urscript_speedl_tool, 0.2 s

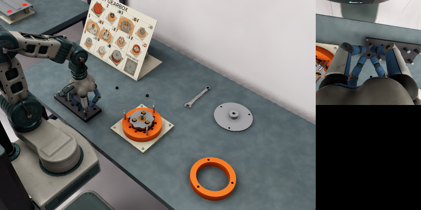R -294 1024 988, 1 100 -1, -19 1 98, 24, tips 0 -22 157, 21 0 157, 0 21 158, -21 0 157. Base. Camera 1966, 0 72 69, 100 0 0

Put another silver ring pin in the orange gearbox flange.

speedl(in_tool([0.028, 0.019, 0.009, -0.03, 0.02, 0.05]), a=5)
rq_move(217)
set_thumb([0.000, 0.000, 0.000])
set_index([0.000, 0.000, 0.000])
set_middle([0.000, 0.000, 0.000])
set_ring([0.000, 0.000, 0.000])
set_base([0.000, 0.000, 0.00])
